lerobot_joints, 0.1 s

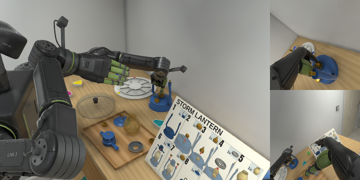R joints 118 34 -61 126 -104 93 -43, 378 -7 452, 34 73 -60, 91 -41 2, 96, tips 15 -12 123, 21 106 124, 4 106 125, -13 107 122, -28 104 102. L joints 88 35 -93 52 55 -96 105, 617 420 88, 0 0 -100, -3 -100 0, 2, tips 12 -35 124, 19 -60 126, 7 -45 69, -9 -41 62, -21 -40 56. Torso joints 358. Base. Camera 414 -817 870, 5 85 -53, 100 -7 -2
{"right_j1.pos": 118.4, "right_j2.pos": 34.0, "right_j3.pos": -61.1, "right_j4.pos": 126.2, "right_j5.pos": -104.0, "right_j6.pos": 93.1, "right_j7.pos": -43.0, "right_grip.pos": 100, "right_thumb_x.pos": 14.9, "right_thumb_y.pos": -12.0, "right_thumb_z.pos": 123.1, "right_index_x.pos": 21.1, "right_index_y.pos": 105.6, "right_index_z.pos": 124.2, "right_middle_x.pos": 3.9, "right_middle_y.pos": 106.2, "right_middle_z.pos": 125.3, "right_ring_x.pos": -12.6, "right_ring_y.pos": 106.7, "right_ring_z.pos": 121.6, "right_little_x.pos": -28.2, "right_little_y.pos": 104.4, "right_little_z.pos": 102.2, "left_j1.pos": 88.0, "left_j2.pos": 34.6, "left_j3.pos": -92.7, "left_j4.pos": 52.0, "left_j5.pos": 55.3, "left_j6.pos": -96.0, "left_j7.pos": 104.9, "left_grip.pos": 3, "left_thumb_x.pos": 12.2, "left_thumb_y.pos": -34.8, "left_thumb_z.pos": 124.2, "left_index_x.pos": 19.4, "left_index_y.pos": -60.0, "left_index_z.pos": 125.8, "left_middle_x.pos": 6.7, "left_middle_y.pos": -44.6, "left_middle_z.pos": 69.1, "left_ring_x.pos": -9.3, "left_ring_y.pos": -41.3, "left_ring_z.pos": 62.0, "left_little_x.pos": -21.4, "left_little_y.pos": -40.3, "left_little_z.pos": 55.6, "t1.pos": 358.0, "forward.pos": 0.0, "left.pos": 0.0, "turn_left.pos": 0.0}

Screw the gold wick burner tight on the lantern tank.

{"right_j1.pos": 118.4, "right_j2.pos": 34.0, "right_j3.pos": -61.1, "right_j4.pos": 126.2, "right_j5.pos": -104.1, "right_j6.pos": 93.1, "right_j7.pos": -43.0, "right_grip.pos": 100, "right_thumb_x.pos": 14.9, "right_thumb_y.pos": -11.9, "right_thumb_z.pos": 123.1, "right_index_x.pos": 21.1, "right_index_y.pos": 105.6, "right_index_z.pos": 124.2, "right_middle_x.pos": 3.9, "right_middle_y.pos": 106.2, "right_middle_z.pos": 125.3, "right_ring_x.pos": -12.6, "right_ring_y.pos": 106.7, "right_ring_z.pos": 121.6, "right_little_x.pos": -28.2, "right_little_y.pos": 104.3, "right_little_z.pos": 102.2, "left_j1.pos": 87.9, "left_j2.pos": 34.6, "left_j3.pos": -92.8, "left_j4.pos": 52.0, "left_j5.pos": 55.3, "left_j6.pos": -95.9, "left_j7.pos": 104.9, "left_grip.pos": 0, "left_thumb_x.pos": 11.2, "left_thumb_y.pos": -50.8, "left_thumb_z.pos": 121.2, "left_index_x.pos": 21.5, "left_index_y.pos": -45.1, "left_index_z.pos": 121.8, "left_middle_x.pos": 6.6, "left_middle_y.pos": -44.6, "left_middle_z.pos": 68.4, "left_ring_x.pos": -9.3, "left_ring_y.pos": -41.3, "left_ring_z.pos": 62.1, "left_little_x.pos": -21.0, "left_little_y.pos": -40.4, "left_little_z.pos": 54.8, "t1.pos": 357.9, "forward.pos": 0.0, "left.pos": 0.0, "turn_left.pos": 0.0}
